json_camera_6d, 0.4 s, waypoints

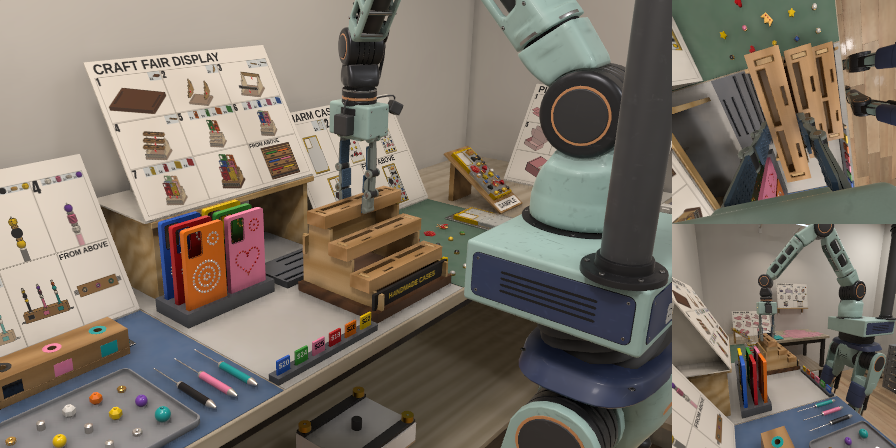R 39 -49 1318, -2 94 33, 73 24 -63, 44. Base. Camera 575, 0 -94 -34
{"arm": {"position": [0.039, -0.049, 1.318], "rotation": [0.678, -0.233, 0.697, 0.735, 0.240, -0.635], "gripper": 0.044}, "base": [0.000, 0.000, 0.000]}

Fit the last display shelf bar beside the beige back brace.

{"arm": {"position": [0.038, -0.045, 1.319], "rotation": [0.680, -0.232, 0.696, 0.733, 0.240, -0.636], "gripper": 0.059}, "base": [0.000, 0.000, 0.000]}
